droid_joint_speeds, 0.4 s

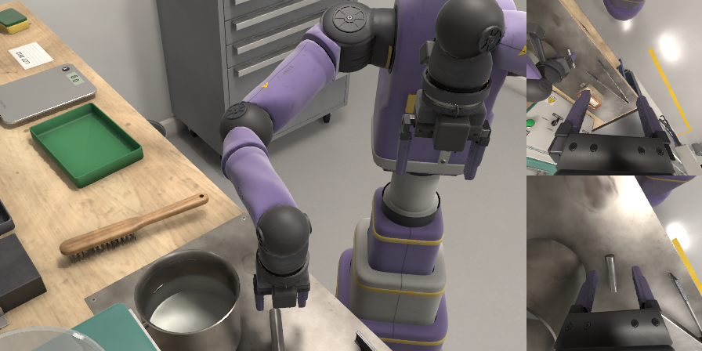R joints 69 42 -63 75 72 -102 15, 402 -234 56, -14 -3 -99, -21 98 0, 50. L joints 116 -8 -72 48 97 -115 60, 375 -56 310, 0 0 -100, 0 100 0, 68. Torso joints 416. Camera 914 -184 748, -75 -11 -66, -13 99 -1

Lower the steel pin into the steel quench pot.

[0.26, -0.45, -0.06, -0.93, -0.13, 0.03, -0.39, 0.25, 0.00, 0.00, 0.00, 0.01, 0.00, 0.00, 0.02, 0.00, 0.000]
